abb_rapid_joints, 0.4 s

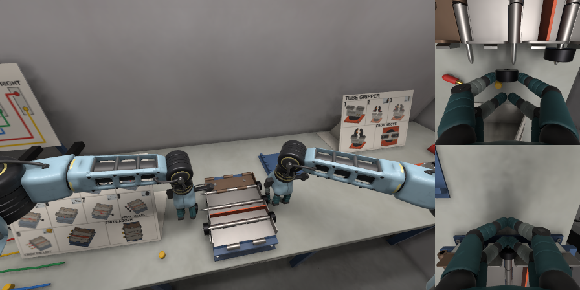R joints 75 69 -89 119 -102 81 51, 405 -271 61, 0 0 -100, -100 0 0, 0, tips 19 -5 130, 19 6 131, -19 6 130, -19 -5 131. L joints 91 25 -106 105 -93 75 -100, 412 42 64, 1 1 -100, -100 0 -1, 29, tips 18 22 131, 19 -24 132, -19 -8 127, -19 9 127. Torso joints 731. Base. Camera 137 -16 590, 74 -12 -66, -16 -99 0
T_ROB_R: MoveAbsJ [74.5,69.0,-89.0,118.8,-101.9,81.0,50.8], vmax, fine, tool0;
T_ROB_R: g_MoveTo 0.0;
T_ROB_R: Set_thumb [18.7,-5.5,130.5];
T_ROB_R: Set_index [18.6,5.8,130.7];
T_ROB_R: Set_middle [-18.6,5.8,130.5];
T_ROB_R: Set_ring [-18.6,-5.4,130.8];
T_ROB_L: MoveAbsJ [91.3,24.6,-106.1,104.6,-93.4,75.0,-99.9], vmax, fine, tool0;
T_ROB_L: g_MoveTo 29.5;
T_ROB_L: Set_thumb [18.4,21.7,131.5];
T_ROB_L: Set_index [18.6,-23.9,131.6];
T_ROB_L: Set_middle [-18.6,-8.3,127.3];
T_ROB_L: Set_ring [-18.6,8.6,126.8];
Set_torso [731.3];
Set_base [0.0,0.0,0.0];

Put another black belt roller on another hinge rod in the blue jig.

T_ROB_R: MoveAbsJ [74.5,68.9,-89.0,119.0,-101.9,81.0,51.0], vmax, fine, tool0;
T_ROB_R: Set_thumb [18.7,1.8,127.3];
T_ROB_R: Set_index [18.6,-6.2,124.7];
T_ROB_R: Set_middle [-18.6,-6.3,124.4];
T_ROB_R: Set_ring [-18.6,6.8,124.7];
T_ROB_L: MoveAbsJ [91.0,25.0,-106.4,106.0,-93.7,74.6,-98.9], vmax, fine, tool0;
T_ROB_L: g_MoveTo 14.4;
T_ROB_L: Set_thumb [18.5,12.2,128.9];
T_ROB_L: Set_index [18.6,-7.2,126.2];
T_ROB_L: Set_middle [-18.6,-8.0,127.3];
T_ROB_L: Set_ring [-18.6,8.0,127.3];
Set_base [-0.1,0.1,0.0];
